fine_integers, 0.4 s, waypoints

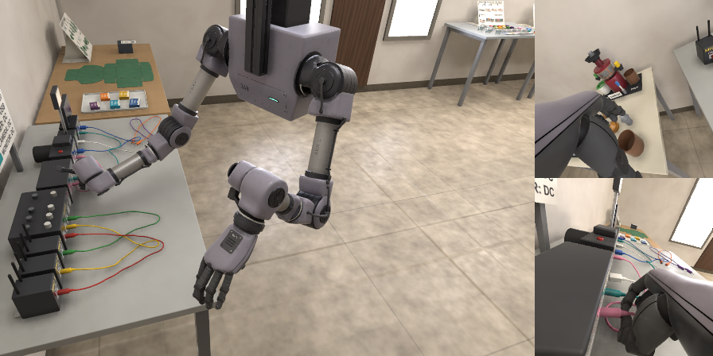R 474 -528 26, 21 -33 -92, -69 -72 11, 0, tips 15 43 106, 21 50 108, 5 45 62, -12 43 56, -28 40 50. L 520 322 263, 0 0 -100, -100 0 0, 96, tips 15 12 123, 26 -106 124, 5 -106 125, -16 -106 122, -40 -102 103. Base. Camera 863 721 897, -62 -53 -57, -68 73 6
47429,-52760,2641,26678,-10344,4669,0,1461,4343,10636,2111,4965,10824,500,4480,6234,-1175,4256,5570,-2770,3992,5048,52043,32199,26257,22216,-22209,-10,9600,1515,1203,12308,2593,-10552,12440,500,-10630,12527,-1612,-10634,12169,-3974,-10210,10314,0,0,0

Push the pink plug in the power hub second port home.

47868,-52865,2943,26672,-10328,4712,0,1899,5955,9745,2000,3252,9636,500,4486,6258,-1164,4257,5558,-2743,3974,5077,52121,32166,26285,22220,-22204,-3,9600,1500,1198,12309,2592,-10543,12443,500,-10620,12530,-1612,-10633,12168,-3973,-10203,10318,-2,0,3
